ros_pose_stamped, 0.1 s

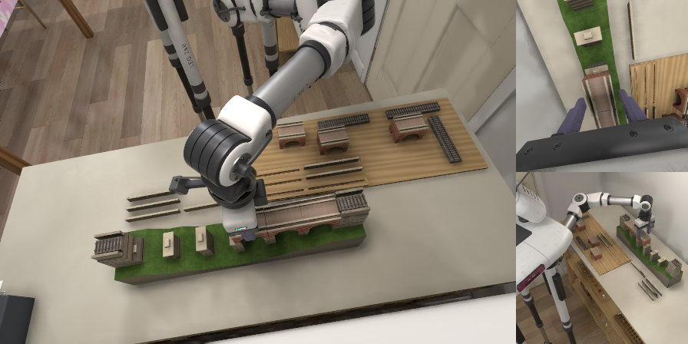R 736 -275 163, 1 -1 -100, -92 39 -1, 60. Base. Camera 932 -301 670, -46 16 -87, 52 85 -12
pose: {position: {x: 0.7356, y: -0.2749, z: 0.1633}, orientation: {x: -0.550, y: 0.835, z: -0.005, w: 0.002}}
gripper: {position: 0.0598}
base: {forward: 0.0000, left: 0.0000, turn_left: 0.000}

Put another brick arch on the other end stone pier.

pose: {position: {x: 0.7159, y: -0.2505, z: 0.1873}, orientation: {x: -0.547, y: 0.837, z: -0.005, w: 0.002}}
